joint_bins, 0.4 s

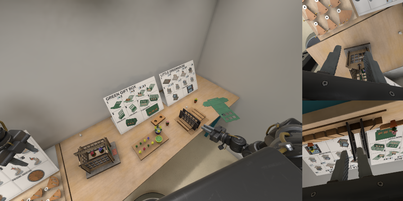R joints 25 63 -114 68 67 5 86, 414 -536 73, 90 27 -34, -29 96 0, 17. L joints 106 54 -115 114 -75 3 35, 460 382 295, 0 0 -100, 92 -38 0, 44. Torso joints 901. Base. Head -20 46. Camera 126 -28 799, 66 -24 -72, -35 -94 0

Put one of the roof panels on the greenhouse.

129 127 129 127 126 128 128 40 128 128 128 128 128 128 128 103 128 128 128 128 128 128
